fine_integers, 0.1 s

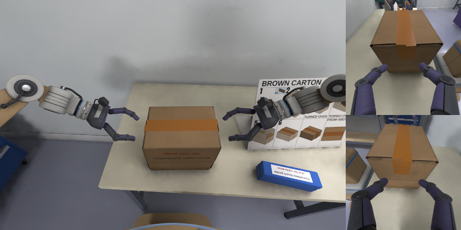R 415 -203 166, 0 82 -57, 100 0 0, 70, tips 0 -43 146, 0 43 146. L 416 141 166, 0 -82 -57, -100 0 0, 69, tips 0 43 146, 0 -43 147. Base. Head 0 50. Camera 97 0 616, 64 0 -77, 0 -100 0
41459,-20259,16605,-16395,-16487,-8586,6959,0,-4329,14611,0,4290,14649,41565,14053,16616,16416,-16419,8584,6946,0,4339,14617,0,-4267,14678,0,0,0,-12,8710

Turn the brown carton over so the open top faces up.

41455,-20186,14595,-16395,-16483,-8578,6992,0,-4310,14611,0,4314,14651,41597,14077,14555,16428,-16419,8580,7002,0,4328,14617,0,-4256,14700,-2,-2,-1,-18,8710
